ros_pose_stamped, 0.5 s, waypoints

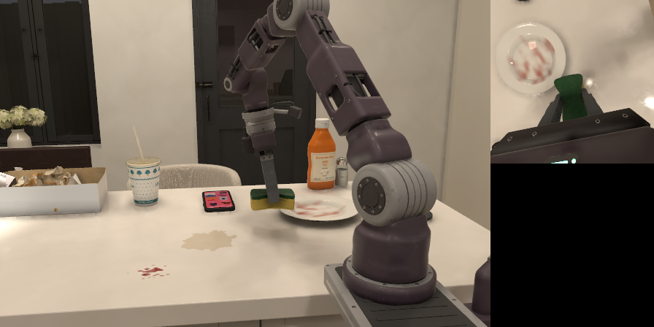R 502 104 83, -6 -16 -98, -99 9 4, 43. Camera -470 261 383, 97 -10 -23, -10 -99 -1
pose: {position: {x: 0.5019, y: 0.1037, z: 0.0831}, orientation: {x: 0.672, y: -0.735, z: 0.041, w: 0.077}}
gripper: {position: 0.0426}

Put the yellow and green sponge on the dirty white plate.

pose: {position: {x: 0.5669, y: -0.0001, z: 0.0814}, orientation: {x: 0.672, y: -0.735, z: 0.044, w: 0.076}}
gripper: {position: 0.0411}
